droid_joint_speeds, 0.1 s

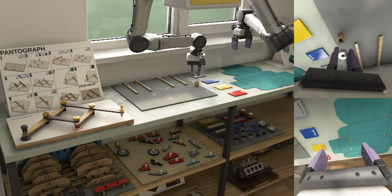R joints -36 17 35 132 33 -106 -12, 165 -448 189, 0 0 -100, 0 -100 0, 94. L joints 30 -1 -102 97 30 -90 72, 161 -124 79, 0 -1 -100, 53 85 -1, 25. Torso joints 503. Base. Camera -1130 929 600, 80 -47 -38, -50 -87 2

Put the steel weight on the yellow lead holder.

[0.00, 0.01, 0.01, 0.01, 0.01, -0.01, 0.00, 0.00, 0.15, 0.43, -0.15, 0.85, 0.04, -0.25, -0.14, 0.99, -0.005, 0.000, 0.000, 0.00]
